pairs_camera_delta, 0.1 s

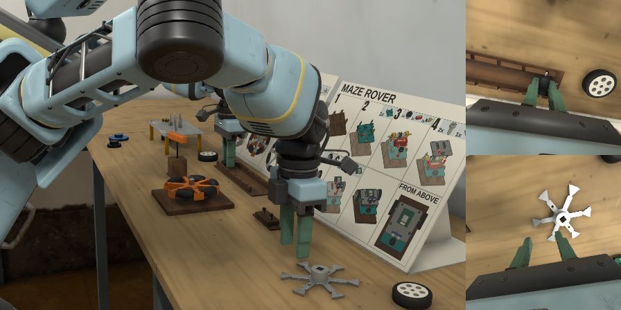R 102 147 935, -2 97 26, 36 24 -90, 46. L -12 17 1528, -2 97 26, -36 -25 90, 20. Base. Camera 430, 2 -97 -26

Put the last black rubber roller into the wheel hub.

R: rotation rx=+0.0 ry=+0.0 rz=+0.1 | L: position x=+0 y=-3 z=-1 rotation rx=+0.0 ry=+0.0 rz=-0.1 grip=-5 | base forward=+0 left=+0 turn_left=+0.0
